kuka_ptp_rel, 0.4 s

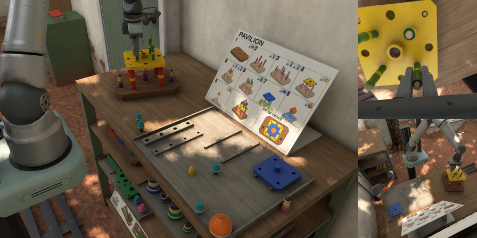R joints -52 30 -27 97 16 57 40, 489 277 1045, 0 0 -100, -36 -93 0, 13. Torso joints 572. Base. Camera -2 -743 1533, 46 67 -59, 83 -56 0

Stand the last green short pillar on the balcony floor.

PTP_REL {A1 -0.48, A2 -0.34, A3 -0.03, A4 0.09, A5 -0.18, A6 0.20, A7 0.53}
GRIP(9.5)
